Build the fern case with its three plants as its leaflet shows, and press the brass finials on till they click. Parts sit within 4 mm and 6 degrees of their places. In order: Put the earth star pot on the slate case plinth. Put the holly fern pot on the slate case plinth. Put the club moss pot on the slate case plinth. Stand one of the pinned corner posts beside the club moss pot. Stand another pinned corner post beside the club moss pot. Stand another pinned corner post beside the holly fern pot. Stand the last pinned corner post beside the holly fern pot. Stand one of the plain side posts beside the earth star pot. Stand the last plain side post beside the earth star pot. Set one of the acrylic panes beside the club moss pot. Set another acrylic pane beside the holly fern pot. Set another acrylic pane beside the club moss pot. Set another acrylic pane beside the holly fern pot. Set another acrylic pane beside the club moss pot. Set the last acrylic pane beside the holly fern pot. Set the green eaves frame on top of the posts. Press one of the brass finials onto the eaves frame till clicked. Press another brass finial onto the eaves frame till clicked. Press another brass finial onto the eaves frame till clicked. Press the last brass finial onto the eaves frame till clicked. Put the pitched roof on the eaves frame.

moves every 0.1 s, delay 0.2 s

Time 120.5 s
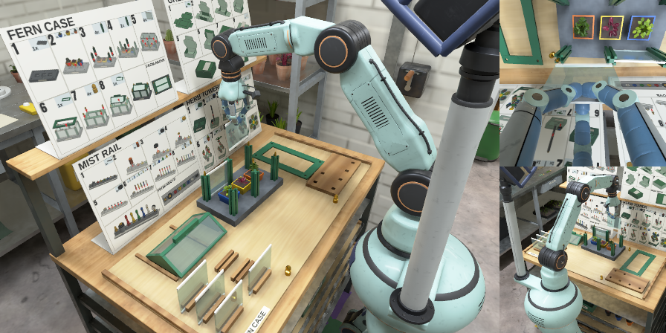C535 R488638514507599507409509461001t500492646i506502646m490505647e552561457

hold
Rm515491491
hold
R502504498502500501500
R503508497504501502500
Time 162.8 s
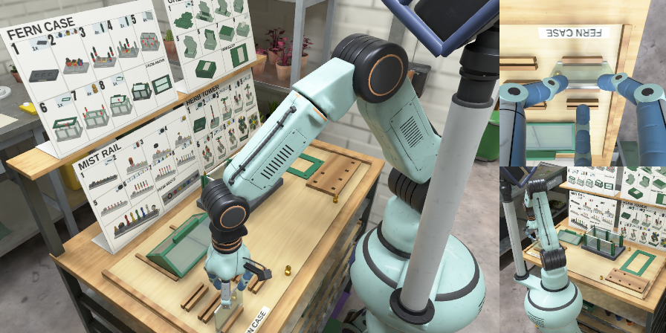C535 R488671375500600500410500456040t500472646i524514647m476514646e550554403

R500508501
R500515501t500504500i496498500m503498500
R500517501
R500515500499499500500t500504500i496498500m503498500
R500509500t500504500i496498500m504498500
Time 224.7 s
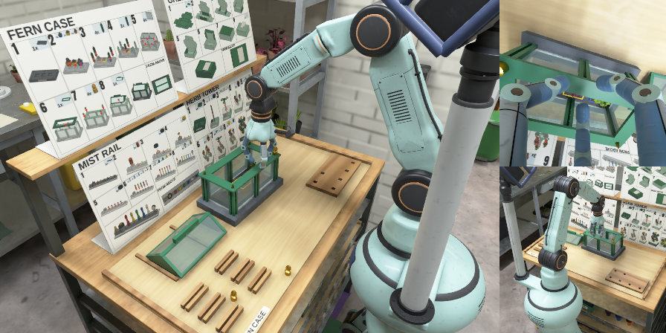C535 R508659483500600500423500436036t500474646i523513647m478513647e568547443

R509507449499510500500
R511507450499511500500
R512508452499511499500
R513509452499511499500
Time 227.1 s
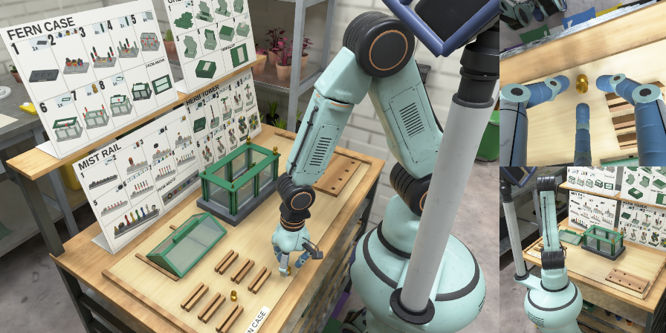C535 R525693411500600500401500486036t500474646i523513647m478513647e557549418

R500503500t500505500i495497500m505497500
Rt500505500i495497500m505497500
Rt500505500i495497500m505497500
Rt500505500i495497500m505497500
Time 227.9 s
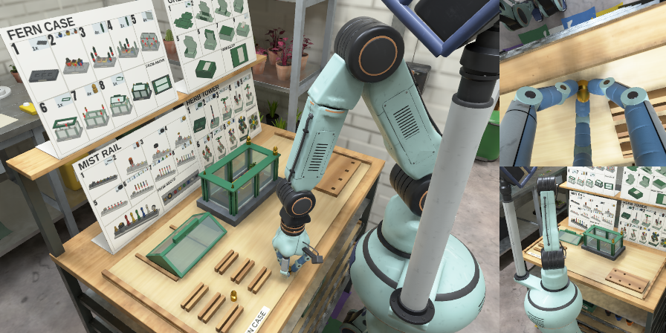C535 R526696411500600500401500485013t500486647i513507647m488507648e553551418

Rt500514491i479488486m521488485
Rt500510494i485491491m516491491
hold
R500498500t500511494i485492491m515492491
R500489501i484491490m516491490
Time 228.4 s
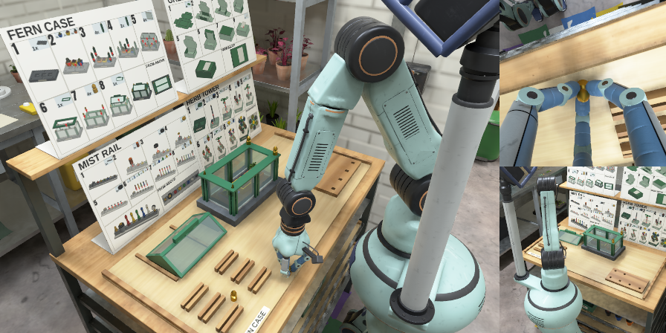C535 R526696411500600500401500485009t500488646i511506646m490506646e554551418

R499479503t500512493i483490489m517491489
R493471512t500513493i482490489m518490488
R484468521t500514492i481489488m519490487
R477469530t500515492i480489487m520489487
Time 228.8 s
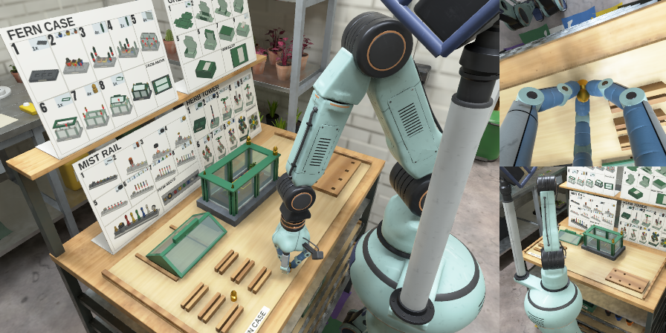C535 R525689412500600500401500485008t500488646i511506646m490505646e562546420

R473473535i479488486m521489486
R471476537t500516491i478488485m522488485
R471476537
R472474537t500518490i477487484m523487483
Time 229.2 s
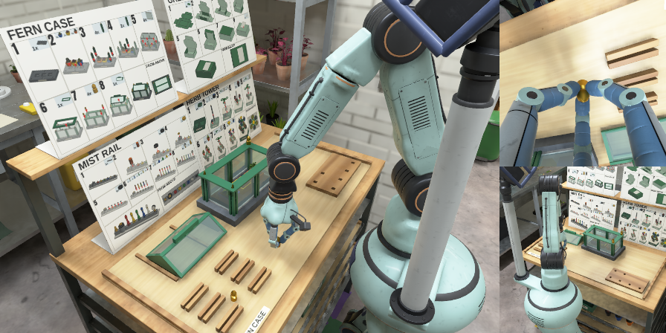C535 R515676425500600499401500485008t500488646i511506646m490505646e567544426

R473472537t500518489i476486483m524487482
R473473539t500519489i475486482m525486482
R472475541t500520488i474485481m526486480
R472476539i473485480m527485479
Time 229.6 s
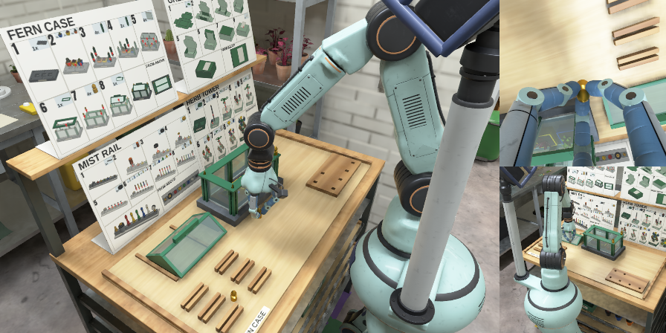C535 R504666439500600499401500485008t500488646i511506646m490505646e567544429

R472476537t500521487i473484479
R475483534t500522486i472484478m528485477
R479492529i471483477m529484476
R488505517t500523485i471483476m530484475
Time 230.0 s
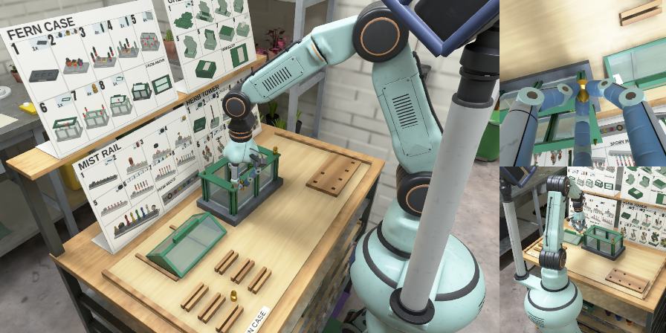C535 R491654458500600499401500485007t500488645i511506646m490505646e561548436

R498514506
R502511501
R501504500
hold
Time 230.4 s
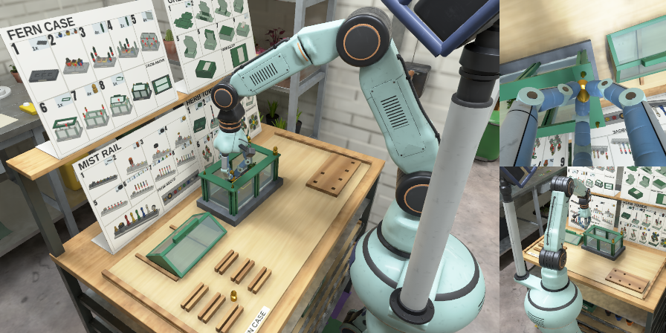C535 R487657465500600500401500485007t500489645i511506646m490505646e557551438

hold
R500505498
R499510496
R500512497
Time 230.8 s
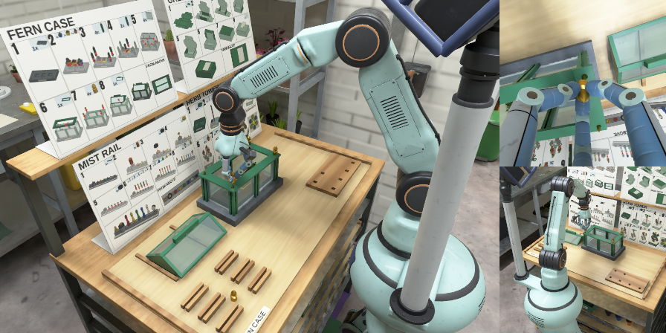C535 R487657465500600500401500485007t500489645i511506646m490505646e557551438

R501510499
R501509500
R500508500
R500505500
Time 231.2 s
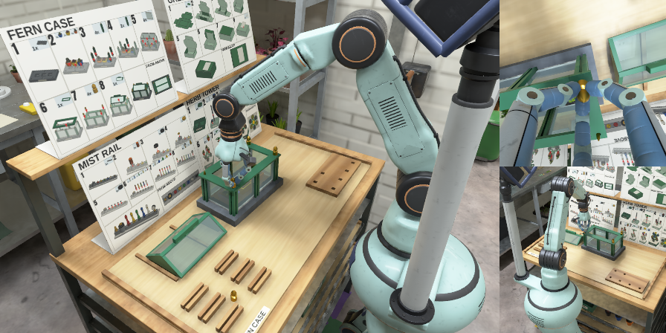C535 R487662464500600500401500485007t500489645i511506646m490505646e555552439

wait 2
R500502499
R500499499
R500496500
R501495500
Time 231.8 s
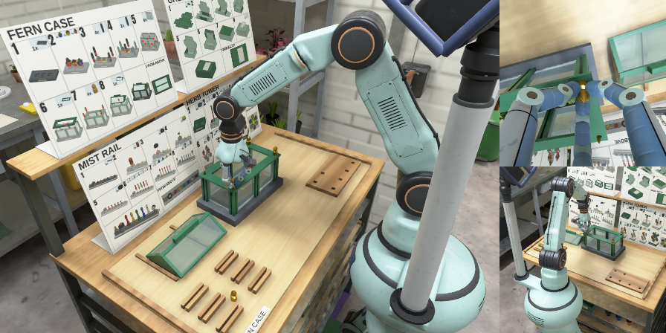C535 R487663464499600500401499485007t500489645i511506646m490505646e555552439

R501495500
hold
hold
hold
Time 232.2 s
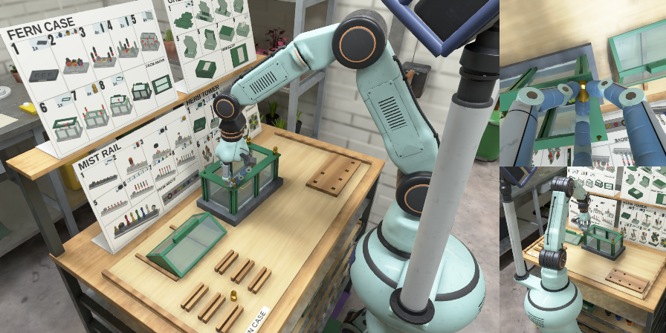C535 R487661464500600500401500485007t500488645i511506646m490505646e556552439

R500502499
R500505498
hold
hold
hold
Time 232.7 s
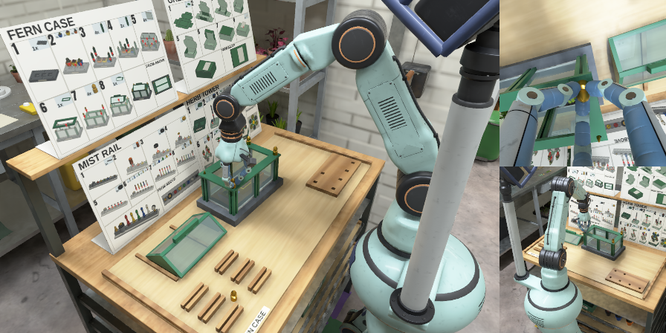C535 R487663463499600500401499485007t500489645i511506646m490505646e555552439

Rt500512493i484490490m516491490
Rt500499500i499500500m501500500
Rt500498500i502501500m498501500
R500501500t500497500i503502500m497502500
Rt500490500i509505500m490506500
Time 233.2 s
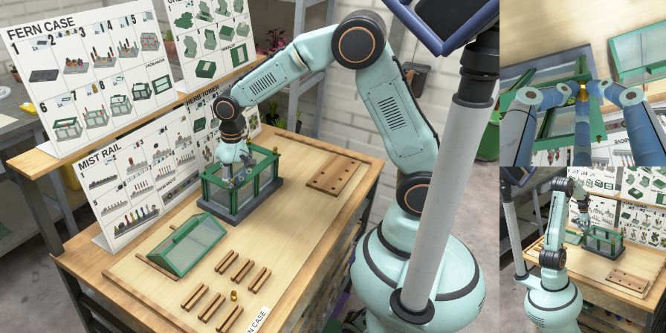C535 R487662463500600500401500485010t500486646i512506646m489506646e555552439

Rt500488500i510506500m488507500
Rt500492500i507504500m491506500
Rt500498501m497502501
hold
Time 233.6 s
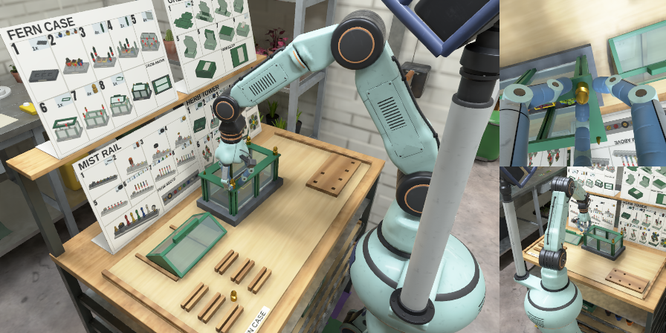C535 R487663463500600500401500485033t500475646i521512646m478512646e555552439

hold
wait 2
R500490500
R500480498
R500473492
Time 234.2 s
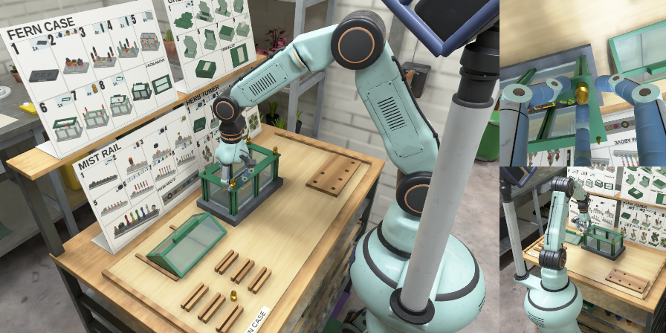C535 R487662463500600500401500485034t500475647i522512646m478512647e555552439

R501473483t500499500i501501501m499501500
R501488469500503499500
R500507458500505499500t500499500
R500520454500506500500
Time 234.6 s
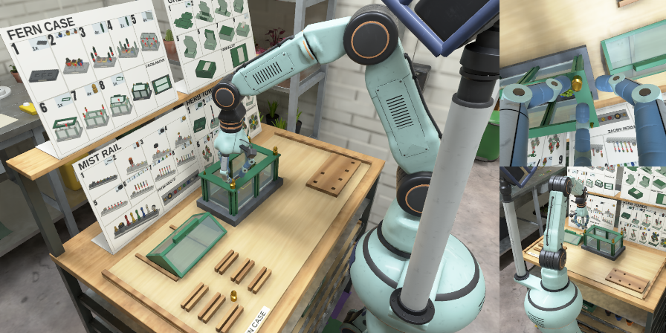C535 R487651458499600500401499486035t500475647i522513647m478513647e560549436

R502524454499505500500
R504524453499505500500
R503523452499505500500
R502523450500505500500
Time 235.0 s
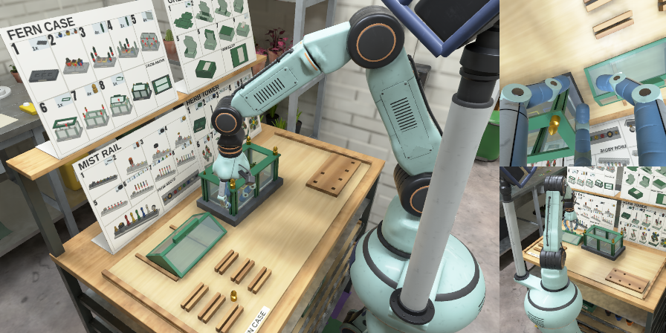C535 R488660438500600500400500494036t500474647i523513647m477513647e559548429

R501523451500505500500
R501521453499505500500
R502519453499505500500
R502519453499505501500
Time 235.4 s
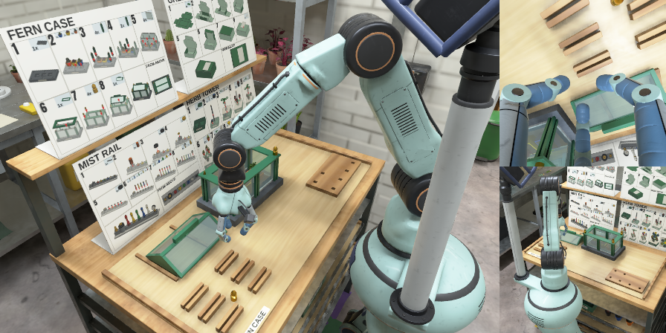C535 R489670417501600501400501502036t500474647i523513647m477513647e554550422

R502522454499505501500
R501525461499504500500
R499526470499503500500
R499523484
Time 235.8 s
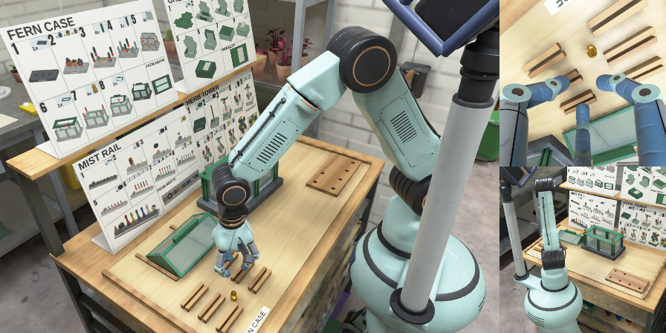C535 R490679397500600501400500510036t500474647i523513647m477513647e549554413

R500517496
R500509501
R500503501
hold
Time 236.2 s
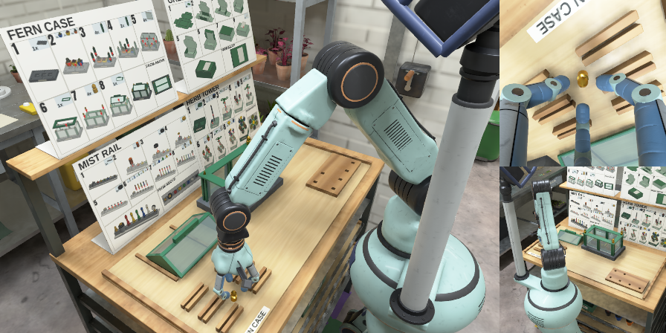C535 R489688391500600500401500512036t500474647i523513647m477513647e543559408

hold
R501507500
R501514500
R501517500
R500514500t500505500i495497500m505497500
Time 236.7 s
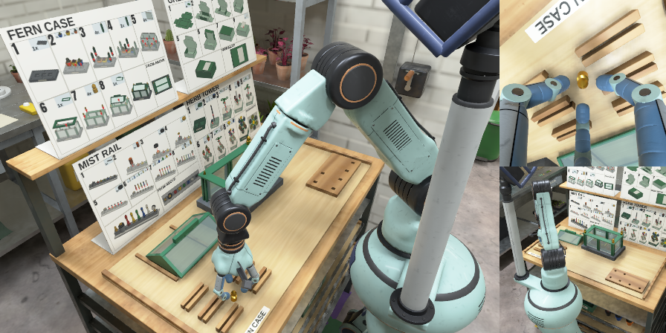C535 R490689391500600500401500512036t500474647i523513647m477513647e542560408

R500509500
R499504500t500505500i495497500m505497500
Rt500505500i494497500m505497500
Rt500505500i495497500m505497500
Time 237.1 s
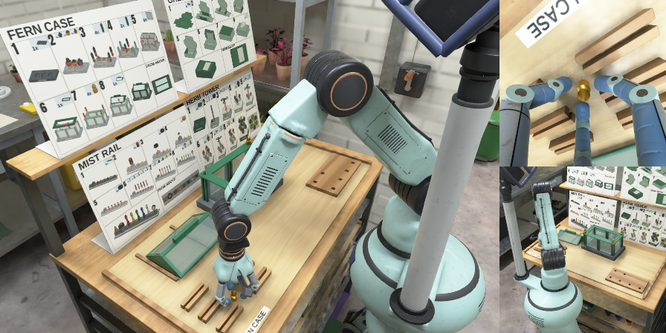C535 R490695391500600500401500512029t500478647i520511647m480511647e539563407

Rt500505500i494497499m506497499
Rt500505500i494497499m506497499
Rt500505500i495497500m505497500
Rt500505498i494496497m506496497
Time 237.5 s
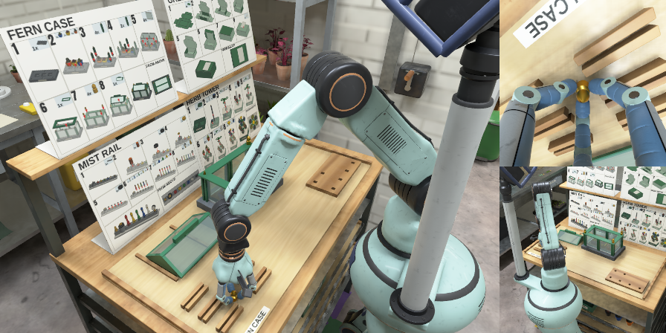C535 R490696391500600500401500512015t500485647i513508647m487508647e538563407

Rt500514492i482489488m518489488
Rt500519489i476486482m524486482
Rt500515491i480489486m519489486
Rt500515491i480489486m520489486
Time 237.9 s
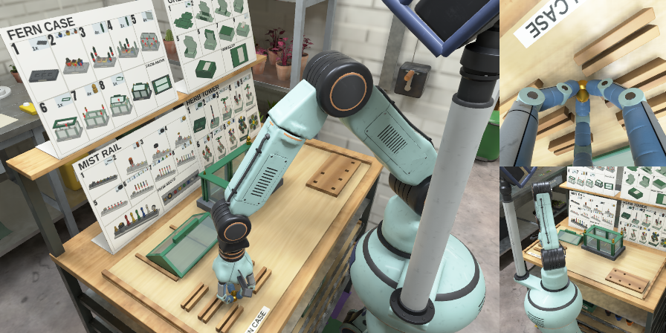C535 R490695391500600500401500511009t500487646i511506647m489506647e539563407

R500499500t500516491i479488485m520488486
R501490501t500517490i478488484m521487485
R501480503t500518489i477487483m522487483
R497473514
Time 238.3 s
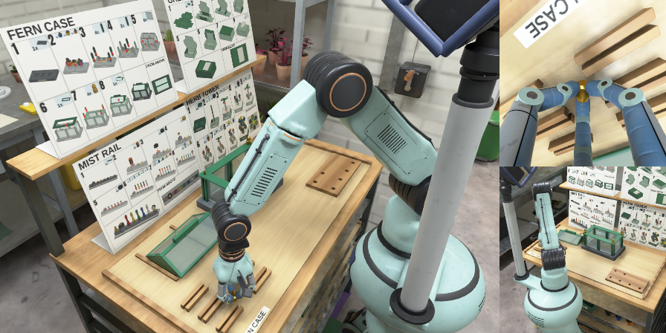C535 R490695391500600500401500511008t500488646i511506646m490506646e539563407

R493472528t500519489i476486482m524486482
R488475539t500520488i475486480m525486481
R485477546t500520487i474485479m526485480
R485479547
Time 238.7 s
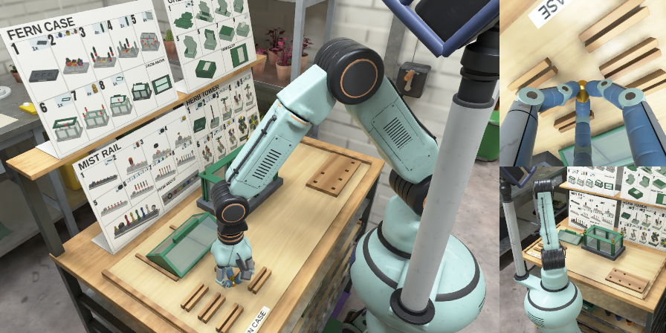C535 R488685397500600500401500512008t500488646i510506646m490506646e544558412

R486479547t500522486i472484477m527484478
R486480547
R486480549t500523486i471483476m529484477
R487482549501501500500
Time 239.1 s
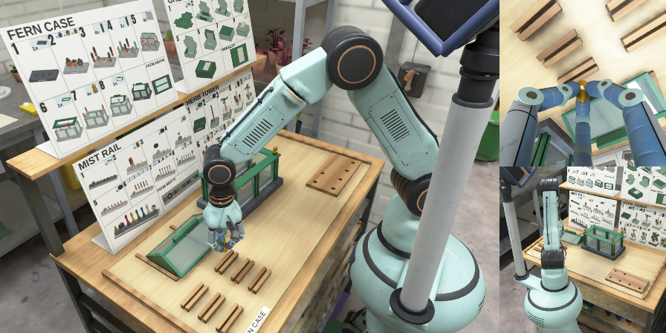C535 R481674420500600499401500511008t500488645i510506646m490506646e547555424

R487483549
R486482550
R485481549
R485481550
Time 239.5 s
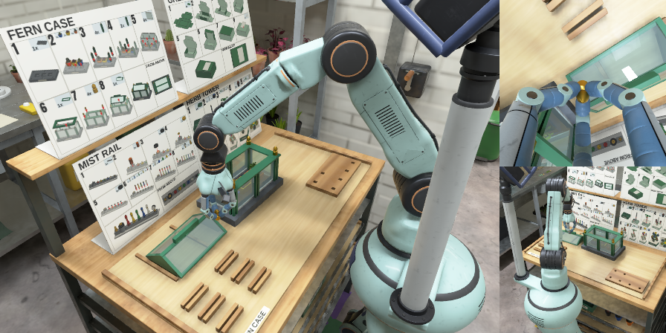C535 R476667439500600499401500512008t500488645i510506646m490506646e547556430

R486481549
R486480548
R487481547
R488488545
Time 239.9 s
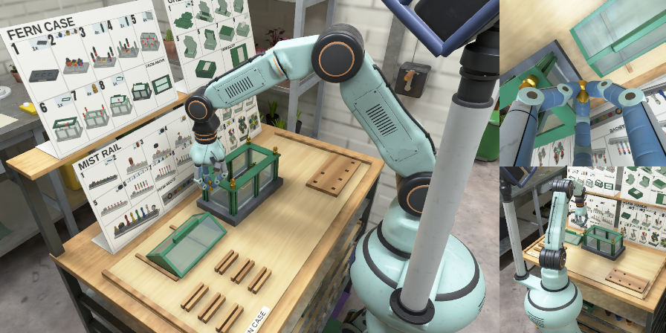C535 R469658463500600499401500512007t500488645i510506646m490506646e544560441

R489496538
R493506522
R498513508
R501511500
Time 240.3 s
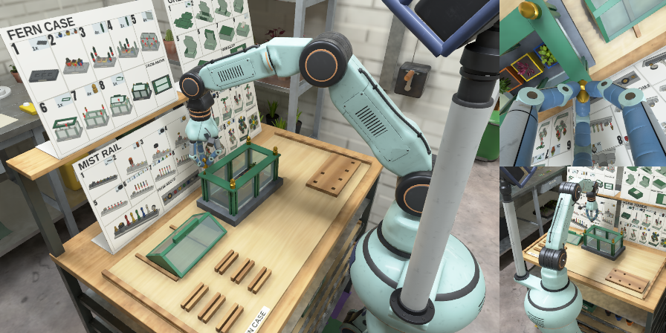C535 R464654480500600500401500512007t500488645i510506646m490506646e540567448

hold
hold
hold
R498505500
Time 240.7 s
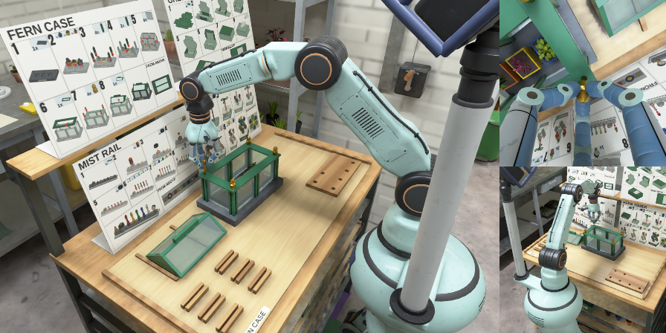C535 R464657481500600500401500512007t500488645i510506646m490506646e539567448

R498510500500500501500
R499512500
R500511499
R500510499
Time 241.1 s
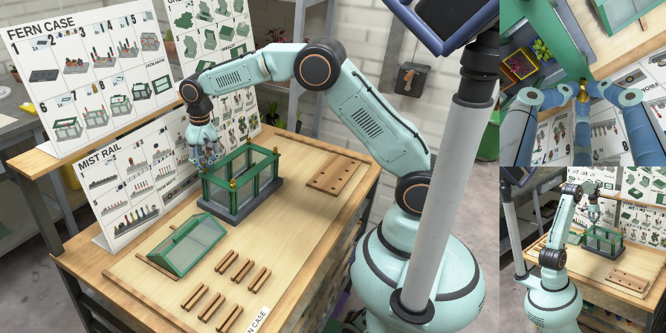C535 R463660481500600500401500512007t500488645i510506646m490506646e538568449

R501509500
hold
hold
hold
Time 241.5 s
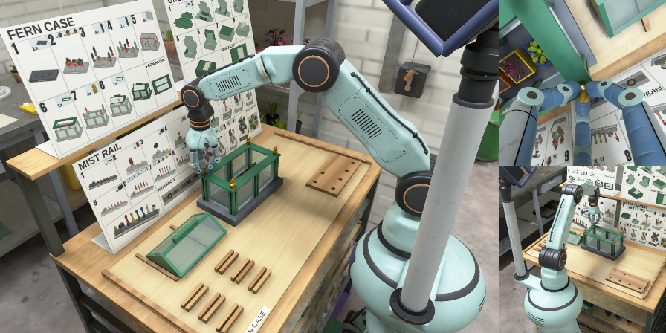C535 R463663481499600500401499512007t500488645i510506646m490506645e538569449

R500503500
R500500500
R500497500
R500495499
R500495499
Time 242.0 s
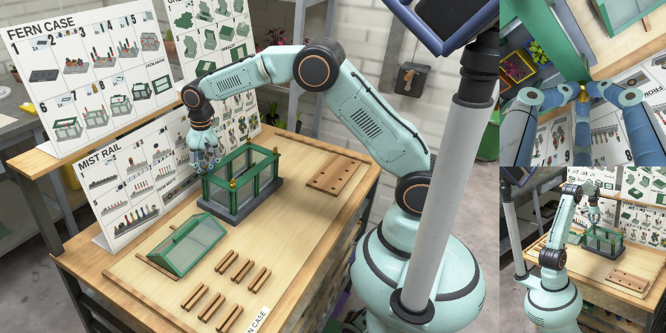C535 R464663481499600500401499512007t500488645i510506646m490506645e538569449

hold
hold
hold
R500501500
R500504500
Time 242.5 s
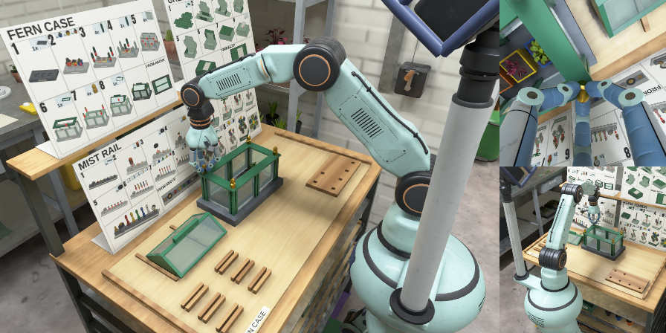C535 R463661481499600500401499512007t500488645i510506646m490506645e538568448

hold
R500501500
hold
hold
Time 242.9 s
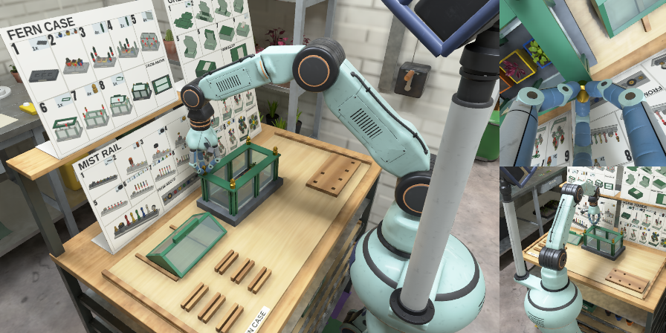C535 R463663481499600500401499512007t500488645i510506646m490506645e538569449

Rt500512494i484491490m516492490
Rt500499500i499500500m501500500
Rt500498500i502501500m498501500
Rt500496500i503502500m497502500
Rt500490500i509505500m491505500
Rt500488500i511506500m489506500
Rt500493500i508504500m492505500
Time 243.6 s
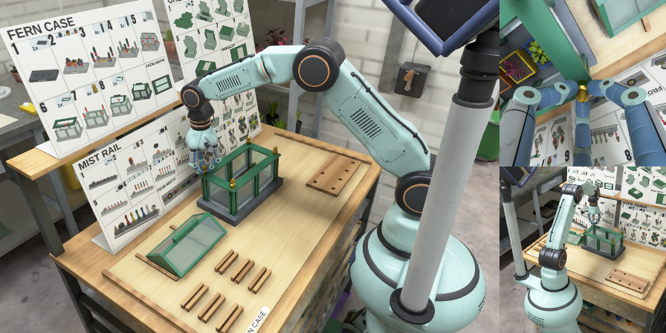C535 R463663481499600500401499512018t500482646i514508646m486508646e538569449

Rt500498501i503502501m497502501
hold
hold
hold
hold
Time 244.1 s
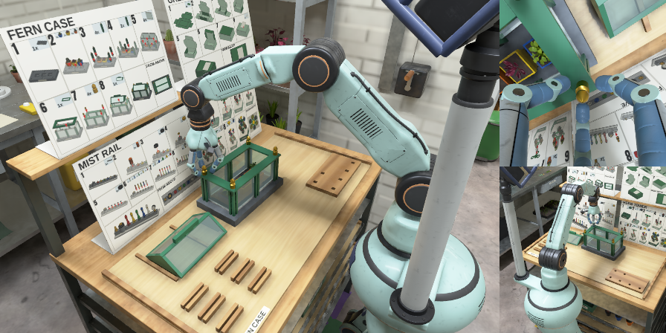C535 R463663481499600500401499512034t500475647i522513647m478513647e538569449

R501490500
R501480499
R499473493
R495473486500501500500t500495500i504502500m496503500
R492486479500506500500
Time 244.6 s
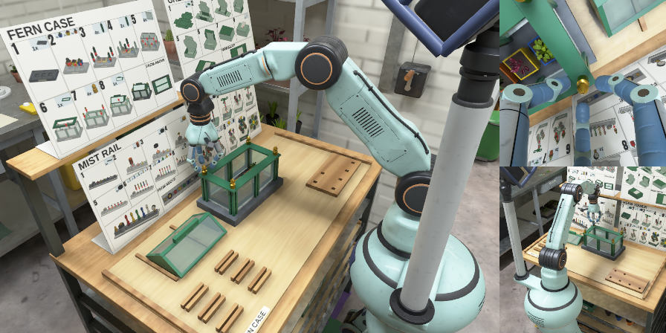C535 R463655480499600500401499512034t500475647i522513647m478512647e540566447

R491502472500511499500
R490514464500513499500
R489520457500513500500m499500500
R488522454500513500500
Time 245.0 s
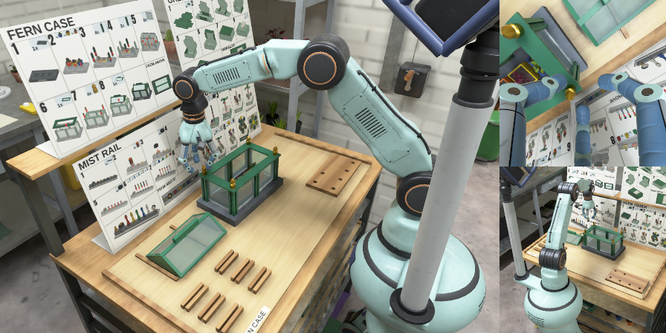C535 R460653470500600500403500523043t500470647i525514647m475515647e539565444

R488523454499514500500
R489523455499514501500
R489523458500513501500
R490524466500510500500
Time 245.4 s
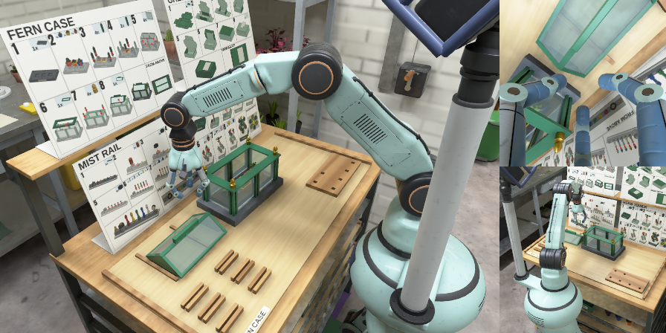C535 R455663450500600500410500543043t500470647i525515647m474515647e535568436

R492525475499507500500
R496522487
R500518497
R501510501
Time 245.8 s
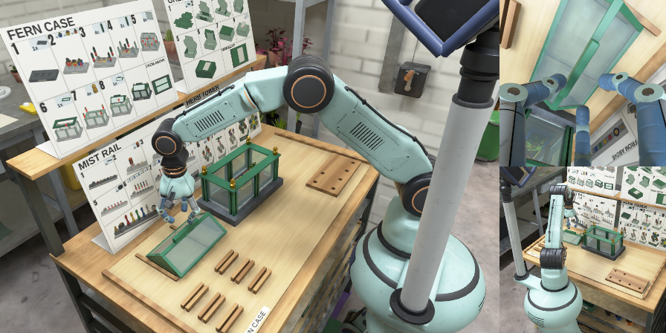C535 R452674436500600500416500555043t500470647i525515647m474515647e529573429

hold
R500500500500501500500
hold
hold
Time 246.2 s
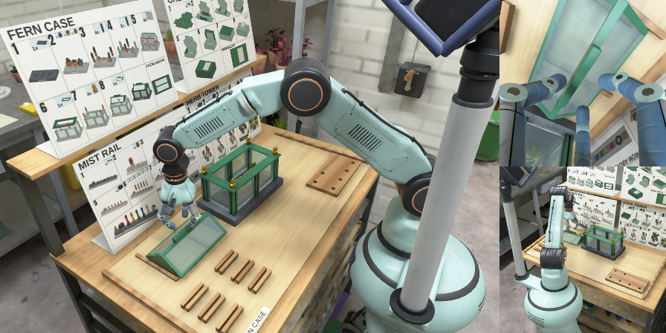C535 R452677437500600500416500555043t500470647i525515647m474515647e528574430

R501506500
R502513499500499501500t500506500i495497500m505497500
R502515499
R501512499t500506500i495497500m505497500
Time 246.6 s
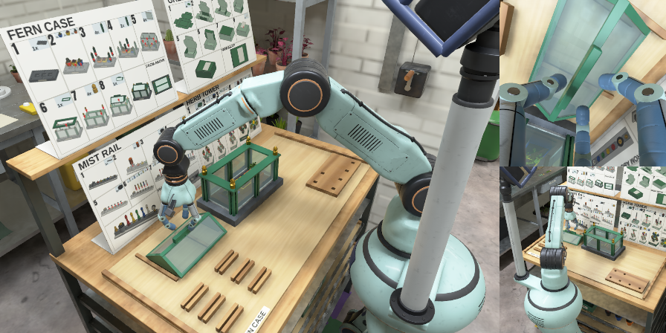C535 R452679437500600500417500555043t500471647i525514647m474515647e528574430

R500507500t500506500i494497500m505497500
R500503500t500506500i495497500m505497500
Rt500506500i494497500m505497500
Rt500501499i494497499m505497499
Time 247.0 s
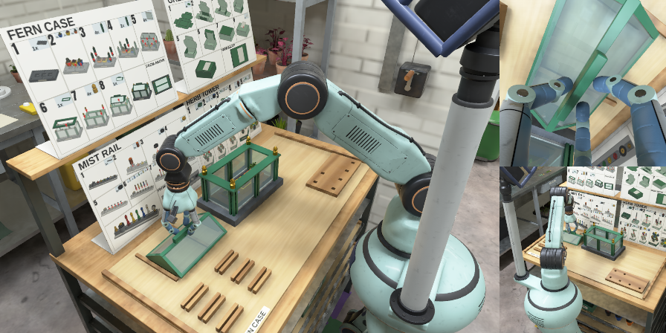C535 R452683436500600500416500555027t500479647i519511647m481511647e527576430

Rt500500499i494497499m505497499
Ri495497500m505497500
Ri495497500
Ri495496499m500499500
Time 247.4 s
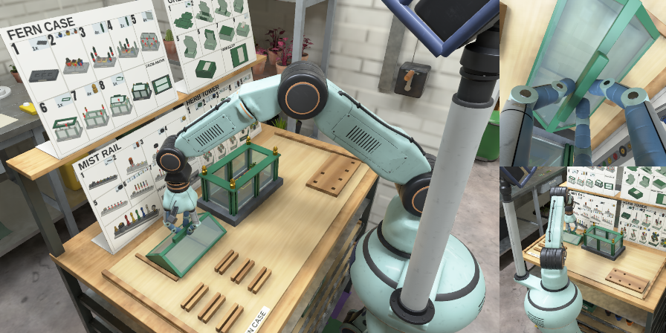C535 R452683436499600500416500555017t500481646i512508647m486508647e527576430

Ri494496499m499500499
Ri494496499
Ri498498499m502499500
Rt500508497i490493493m511494495
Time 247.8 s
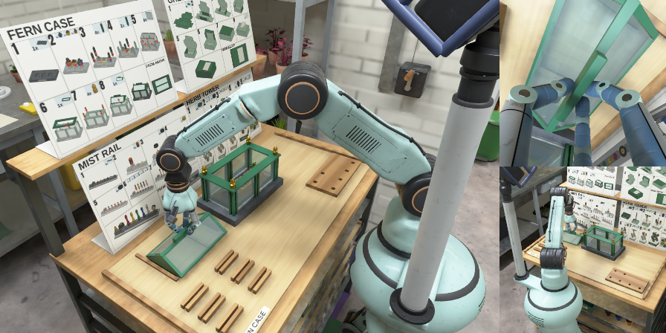C535 R452683436499600500416500555014t500480647i508506648m487507647e527576430

Rt500515493i482488486m519489489
Rt500520490i477485481m522487484
Ri480486483m518489487
Rm517489487
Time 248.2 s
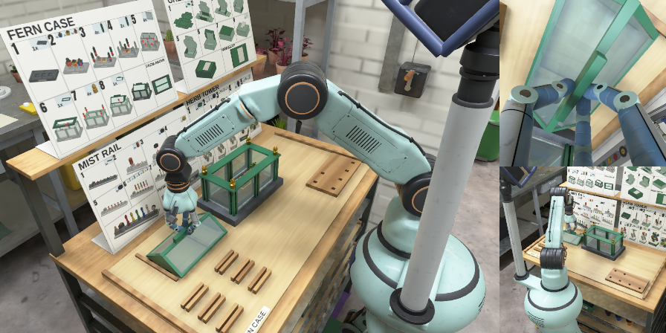C535 R453683436500600500416500555006t500482646i505505646m493505645e527576430

Ri480485484
Rt500519490m517488487
hold
R500498500
R501490499
R501480499
R501470498i482485484m519489486
